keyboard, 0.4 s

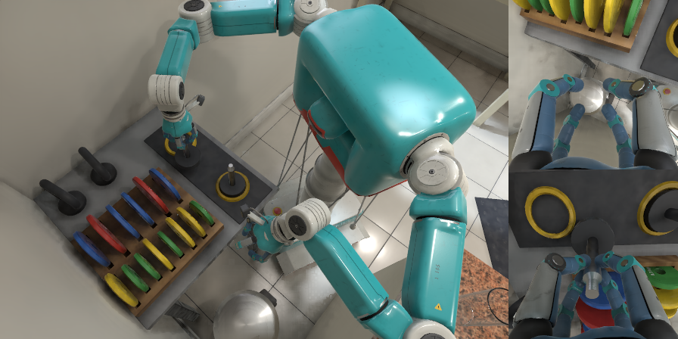R -193 767 504, 0 100 0, 3 0 -100, 13, tips 0 -13 122, 12 0 123, 0 13 123, -15 0 122. L 2 764 202, -54 84 0, -32 -20 93, 35, tips 0 24 123, 24 0 123, 0 -24 123, -24 0 123. Base. Camera 1670, 2 88 47, 100 -2 0

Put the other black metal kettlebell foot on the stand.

R> d3 s34 q4 x13 index 0 1 -1 ring 0 1 -1 L> a2 f1 w4 B 0 5 -4.6
